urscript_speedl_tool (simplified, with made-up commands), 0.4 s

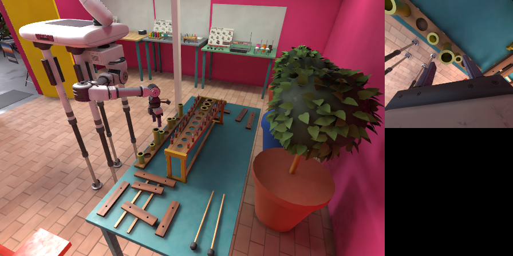R -218 739 1101, 1 100 -1, 56 -1 -83, 65. Base. Camera 933, 1 58 82, 100 -1 0

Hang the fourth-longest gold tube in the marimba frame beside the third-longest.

speedl(in_tool([-0.011, -0.002, 0.040, 0.00, 0.00, 0.00]), a=5)
rq_move(104)
set_base([0.000, 0.000, 0.000])
